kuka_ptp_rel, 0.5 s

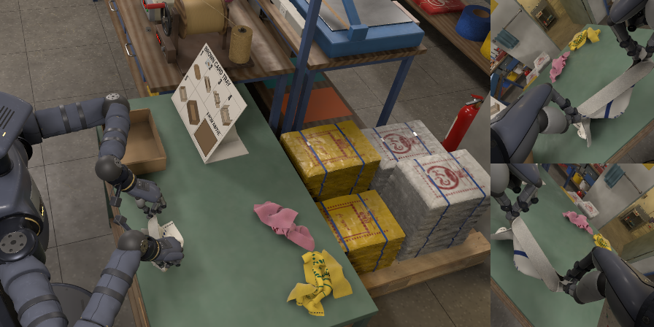R joints 94 82 -81 135 77 -68 39, 428 -268 1028, 0 1 -100, 95 30 0, 0, tips 16 35 124, 22 49 125, 6 48 126, -10 43 56, -22 42 51. L joints 92 8 -81 115 58 -99 90, 425 -88 1030, 0 0 -100, -98 22 0, 0, tips 12 -51 121, 22 -45 124, 5 -64 124, -10 -43 56, -22 -42 51. Torso joints 667. Base. Camera 226 -1037 2270, 33 62 -72, 93 -36 11

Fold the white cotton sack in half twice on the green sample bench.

R: PTP_REL {A1 10.46, A2 -20.98, A3 5.64, A4 -4.46, A5 5.88, A6 -18.99, A7 19.72}
L: PTP_REL {A1 9.00, A2 15.01, A3 7.02, A4 5.20, A5 14.71, A6 -1.49, A7 -5.66}
SET_torso({t1 -1.7})
